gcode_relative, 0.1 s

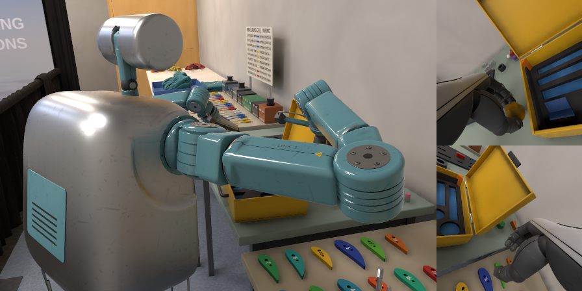R 429 -333 983, 0 0 -100, 100 0 0, 44, tips 15 17 125, 21 76 126, 4 76 125. L 561 109 902, 0 2 -100, -96 28 0, 27, tips 14 -23 124, 22 -66 125, 4 -65 125. Base. Camera -363 -716 1347, 69 65 -33, 68 -74 -5

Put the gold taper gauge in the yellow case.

T1 G91 G1 X0.0 Y0.0 Z0.0 A0.0 B0.0 C0.0 S43.4
T2 G91 G1 X-9.4 Y-21.2 Z2.9 A0.3 B-0.2 C-0.4 S12.6
